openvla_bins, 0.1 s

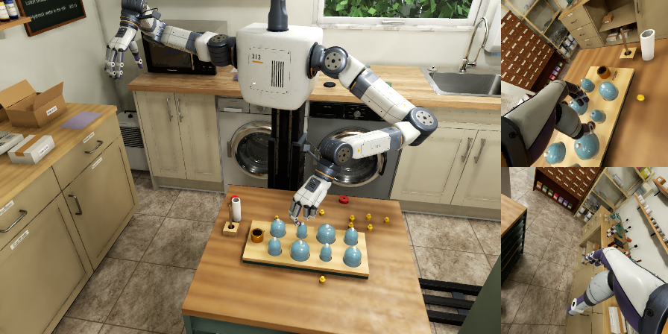R -419 -335 1214, 2 83 55, -42 51 -75, 96, tips 15 -12 123, 21 106 124, 4 106 125, -13 107 122, -28 104 102. L 161 151 1066, 2 83 55, 76 -37 54, 42, tips 15 -19 124, 24 -75 125, 7 -75 125, -10 -40 66, -21 -39 59. Base. Camera 818, -2 -83 -55

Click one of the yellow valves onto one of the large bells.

128 128 128 128 128 128 255 128 128 128 128 128 128 128 128 128 128 128 128 128 128 128 130 124 129 128 130 129 105 128 126 128 128 130 128 128 130 128 128 128 128 128 128 128 128 128 128
